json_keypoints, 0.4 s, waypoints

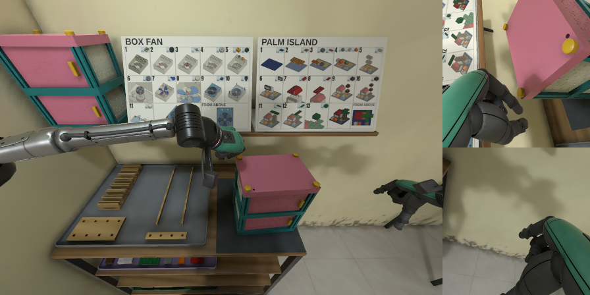R 301 -538 1001, 3 7 -100, 93 -37 0, 71, tips 15 -12 123, 15 104 124, 6 43 74, -10 40 66, -21 39 60. L 458 -64 1108, 50 9 -86, -20 98 -1, 0, tips 15 -36 125, 16 -57 125, 6 -44 74, -10 -40 66, -21 -39 59. Base. Head -6 36. Camera 101 -9 1424, 78 -9 -61, -11 -99 0
{"right": {"points": [297.9, -546.3, 1120.9, 258.8, -520.9, 1001.3, 343.2, -554.6, 1001.1], "thumb": [14.9, -12.2, 123.0], "index": [15.0, 103.9, 124.3], "middle": [6.4, 43.4, 74.3], "ring": [-10.1, 40.2, 66.1], "little": [-21.3, 38.6, 59.8]}, "left": {"points": [397.3, -75.2, 1211.2, 455.5, -54.0, 1107.9, 459.5, -73.7, 1108.1], "thumb": [15.0, -35.9, 124.6], "index": [16.0, -57.4, 124.9], "middle": [6.3, -43.9, 74.2], "ring": [-9.8, -39.7, 65.8], "little": [-21.2, -39.3, 59.2]}, "base": [0.0, 0.0, 0.000], "head": [-0.106, 0.628]}

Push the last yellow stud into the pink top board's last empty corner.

{"right": {"points": [297.9, -546.3, 1120.8, 258.7, -520.9, 1001.2, 343.3, -554.7, 1001.0], "thumb": [14.9, -12.2, 123.1], "index": [15.0, 105.3, 124.2], "middle": [6.5, 43.4, 74.4], "ring": [-10.2, 40.3, 66.1], "little": [-21.2, 38.6, 59.8]}, "left": {"points": [371.0, -7.4, 1191.6, 425.1, 26.2, 1086.2, 431.1, -28.3, 1086.2], "thumb": [15.0, -10.4, 124.6], "index": [15.4, -82.7, 125.8], "middle": [6.3, -43.8, 74.2], "ring": [-9.8, -39.9, 65.4], "little": [-21.1, -39.3, 59.2]}}
